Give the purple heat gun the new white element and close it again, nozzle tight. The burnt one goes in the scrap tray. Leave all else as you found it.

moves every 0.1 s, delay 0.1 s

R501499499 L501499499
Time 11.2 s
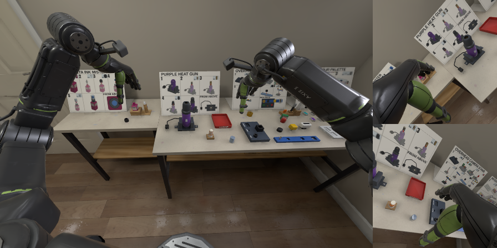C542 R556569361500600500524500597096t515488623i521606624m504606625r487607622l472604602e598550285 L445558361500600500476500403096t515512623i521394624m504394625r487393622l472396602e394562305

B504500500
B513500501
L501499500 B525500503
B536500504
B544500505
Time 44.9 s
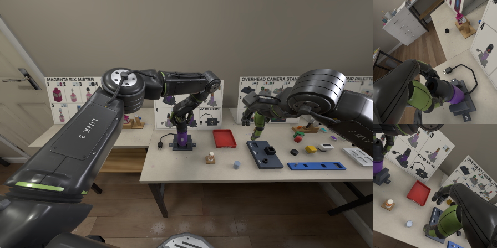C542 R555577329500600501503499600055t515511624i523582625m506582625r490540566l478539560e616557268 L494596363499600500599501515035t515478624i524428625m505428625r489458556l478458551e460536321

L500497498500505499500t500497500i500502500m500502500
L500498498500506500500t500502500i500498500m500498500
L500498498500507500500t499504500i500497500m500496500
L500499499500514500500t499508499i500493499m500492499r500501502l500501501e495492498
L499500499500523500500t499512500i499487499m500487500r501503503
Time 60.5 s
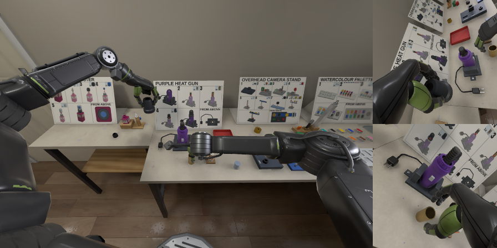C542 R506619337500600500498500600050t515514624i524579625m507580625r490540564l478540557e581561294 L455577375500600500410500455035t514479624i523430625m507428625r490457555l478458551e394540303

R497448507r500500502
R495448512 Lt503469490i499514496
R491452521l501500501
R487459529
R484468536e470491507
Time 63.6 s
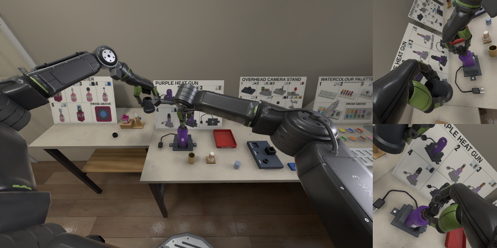C542 R495595362500600500498500600015t515531624i524562625m506560625r490540561l479540555e563548298 L455577374500600500410500455035t515479624i524430625m507428625r490457555l478458551e395540303

R509477500499502503500
R520484502499505506500r500501497l500501498
R535495505497509510500
R546504507496512514500
R556510508495514517500r500501499l500501499
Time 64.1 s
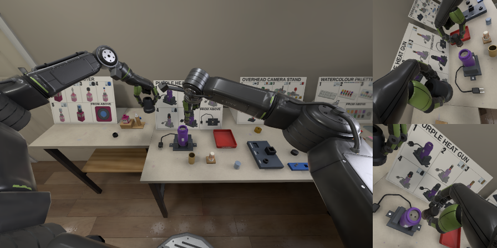C542 R505587364489599498508503600015t515531624i524562625m506560625r490541557l478541552e575548296 L456577375500600500410500455035t515479624i524430625m507428625r490457555l478458551e395540303

R561512509495515519500
R562514509495516519500
R561517509495515518500m500496498r499501499l500500499
R557525508495513516500
R553532507496512514500
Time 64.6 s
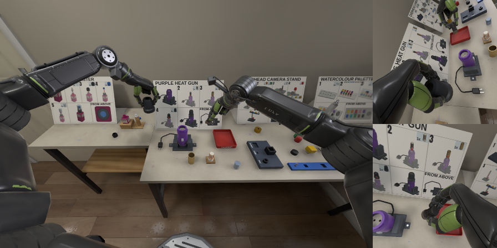C542 R533594369458591496529517594015t515531624i524562625m506560625r490542556l478542551e594558288 L455577374500600500410500455035t515479624i524430625m507428625r490457555l478458551e394540303

R544535506497509510500
R535534504498506507500
R523526502499504505500
R516517501500503503500
R507507500500502501500
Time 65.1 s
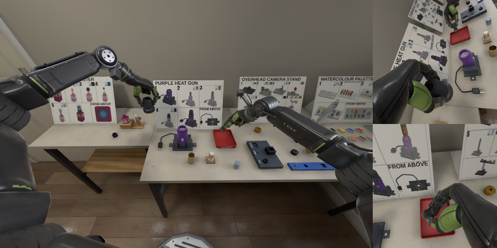C542 R554611372442582499539529587015t515531624i524562625m506560624r489542556l478542551e603569280 L455577375500600500410500455035t515479624i524430625m507428625r490457555l478458551e394540303

hold
R500499499
hold
R500500499
R500509499
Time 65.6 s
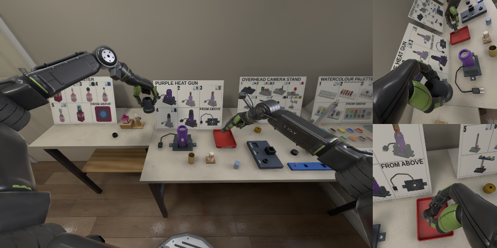C542 R555614373441581500540529587015t515531624i524562625m506560624r489542556l478542551e603571279 L455577375500600500410500455035t515479624i524430625m507428625r490457555l478458551e394540303

R499519499
R499524499
R500523499
R501519498
R500514498
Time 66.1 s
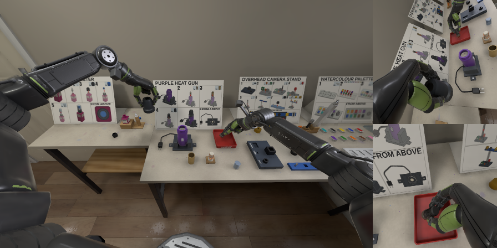C542 R555624373441581500540529587015t515531624i524562625m506560624r489542556l478542551e602575279 L455577375500600500410500455035t515479624i524430625m507428625r490457555l478458551e394540303

R501507498
hold
R501499499
hold
Rt501510498i499493498m500497500
Rt500503499i500498499m500499500
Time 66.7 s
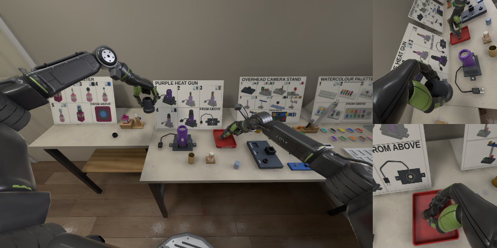C542 R555628373441581500540529587015t515531624i524562625m506560625r489542556l478542551e602577279 L455577375500600500410500455035t515479624i524430625m507428625r490457555l478458551e394540303

R501497499t500499500i500501500m500501500
Rt500497500i500503500m500503499
R501496499t500495500i500505500m500505500
R500488499t500485500i500515500m500517500r500500503l501498504
R500477498500499500500t500488500i500512500m500514501r500499504l500499503
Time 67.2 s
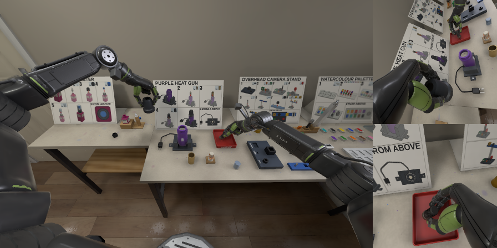C542 R555625373441581500540529587029t515524624i524569625m506567625r489542556l478541551e602576279 L455577375500600500410500455035t515479624i524430625m507428625r490457555l478458551e394540303

R498462496501496497500t500492500r500498507l501498506
R495451493502494493500r500500504
R490447487504491489500r500500504l500500503
R486452480504488486500l500500502
R479466470504485483500r500500502
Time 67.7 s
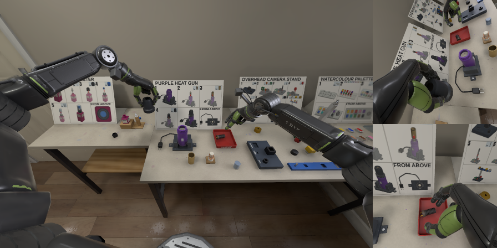C542 R552604369452588498534521592046t514516624i524577625m506577625r490541563l478540557e604566280 L455577374500600500410500455035t515479624i524430625m507428625r490457555l478458551e394540303

R472480462505484481500
R468491457506483481500r500499501l501500501e501490500
R467497455505483481500e497492504
R469506457504484482500r500499501
R472513462504486484500
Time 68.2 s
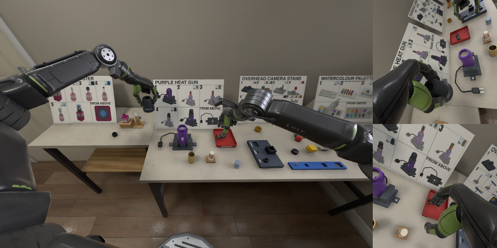C542 R536597346490599498506502600046t515516624i524577625m506577625r490540565l479539559e605555280 L455576375500600500410500455035t515479624i524430625m507428625r490457555l478458551e394540303

R480526472502491490500
R488533482501496496500
R494531490
R498522494
R500511497500500500500
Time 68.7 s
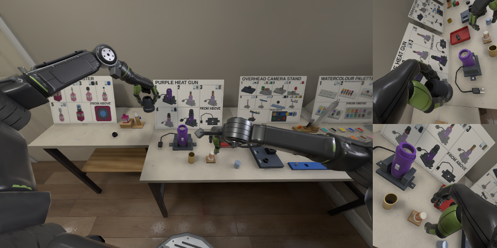C542 R530611337500600500498500600046t515516624i524577625m506577625r490540566l479539559e602560282 L455576375500600500410500455035t515479624i524430625m507428625r490457555l478458551e395540303

hold
hold
hold
R501505500t501501500m500499500
R501513501t501506500i500497500m500497500
R500520501t500501500i499500500m500499500
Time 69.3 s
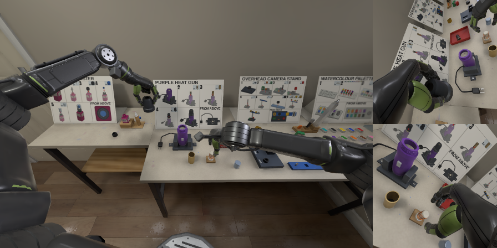C542 R530614337500600500498500600046t515516624i524577625m506577625r490540566l479539559e602562282 L455576375500600500410500455035t515479624i524430625m507428625r490457555l478458551e395540303

R500523501t500506499i500497499m500497499
R500520500t500499500i500499500m500501500
R500515499m500501500
R501508498
R501502498
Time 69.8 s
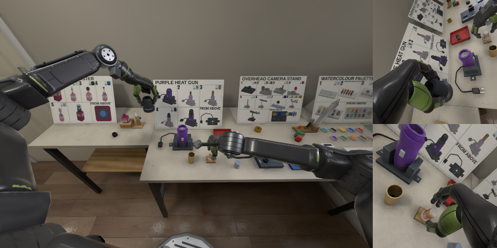C542 R530624338500600500498500600041t515519624i524575625m506575625r490540566l479539559e601568282 L455576375500600500410500455035t515479624i524430625m507428625r490457555l478458551e395540303

hold
hold
R500498498t500512500i500488500m500488500
R500499497
R501499497t500511500i500487500m500488500
Rt500509500i500494500
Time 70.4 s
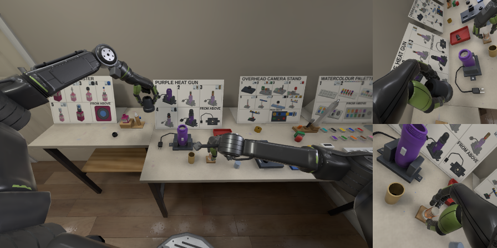C542 R530625338500600500498500600025t515527624i524566626m506567626r490540566l479539559e601569282 L455576375500600500410500455035t515479624i524430625m507428625r490457555l478458551e395540303

Rt500501500i500499500m500495500
Rt500503499i499498499m500498499
Rt501508497i499495498m500495497r500501498l500500498
Rt501509497r500500497
Rm500496498l501500497
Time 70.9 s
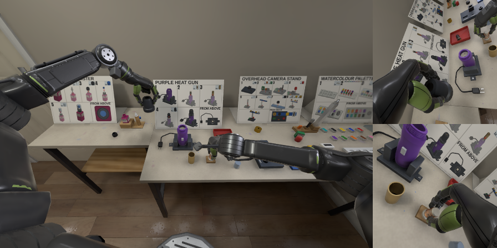C542 R530625337500600500498500600017t515530624i524562625m506562625r490540565l479539559e601569282 L455576375500600500410500455035t515479624i524430625m507428625r490457555l478458551e395540303

R500497499t500510498i499494499m500495499r500500497
R500491499r500500497l501501498
R500483499t501510497l500500498
R500476499t501511497m500494498r500500497l500500498
R499470500l500500498
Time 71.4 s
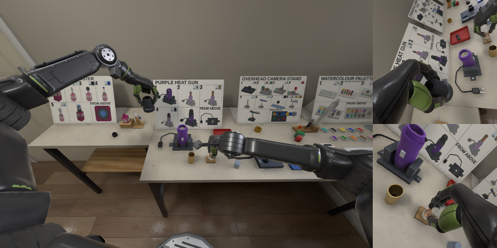C542 R530622337500600500498500600016t515530624i524561626m506562626r490540561l479540555e601567282 L455576375500600500410500455035t515479624i524430625m507428625r490457555l478458551e395540303

R494461504i499494498r500501497l500501498
R488454508l500501498
R483452511t501512497m499494497r500501498
R479456513r500501499l500501499
R474462517500501500500t501512496r500501499l500501499
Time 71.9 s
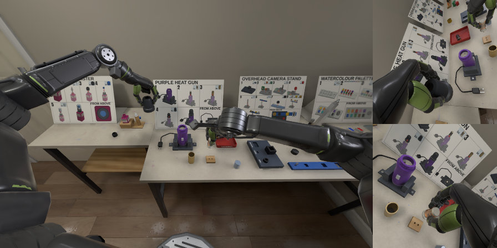C542 R524599342500600500498500600016t515530624i524561626m506562625r490541557l478541552e594553288 L455576375500600500410500455035t515479624i524430625m507428625r490457555l478458551e394540303

R469468521t501513496i499494498r500501499
R464477525m500494498r500501499
R462485526
R462492526t501514496i498493498m500493497
R465497524
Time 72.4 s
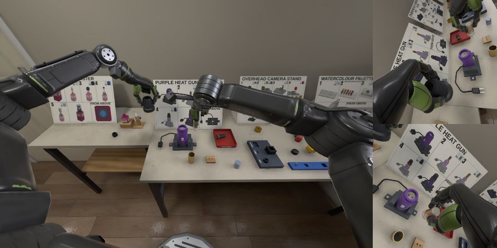C542 R505586355500600499499501600015t515531624i524560626m506562625r490542556l478542551e572546296 L455576375500600500410500455035t515479624i524430625m507428625r490457555l478458551e395539303

R474505518
R485511511e479498503
R494515505
R500514501
R501510499
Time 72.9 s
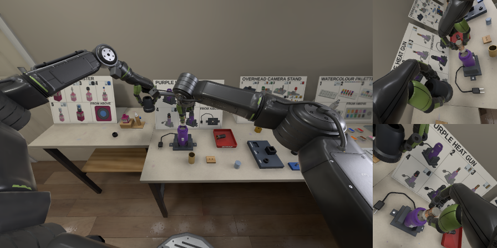C542 R495591362500600500499500600015t515531624i523561626m506562625r490542556l478542551e563547298 L456576374500600500410500455035t515479624i524430625m507428625r490457555l478458551e395540303

hold
R500499498
hold
hold
R500500499
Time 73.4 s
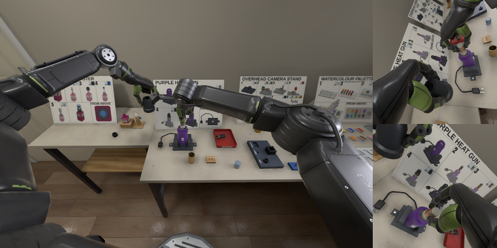C542 R495593362500600500499500600015t515531624i523561626m506562625r490542556l478542551e563548298 L455576374500600500410500455035t515479624i524430625m507428625r490457555l478458551e395540303

R499500499
R499502499
R500503499
R501504499
R501504498
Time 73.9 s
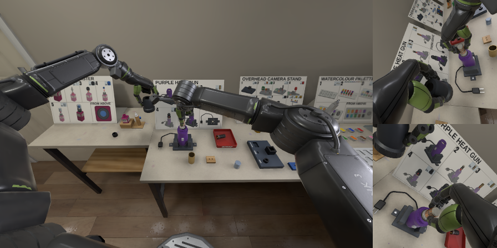C542 R494595362500600500499500600015t515531624i523561626m506562625r490542556l478542551e562548298 L455576375500600500410500455035t515479624i524430625m507428625r490457555l478458551e395540303

R501504498
R501504499
R501504499
R501504499
R501504499
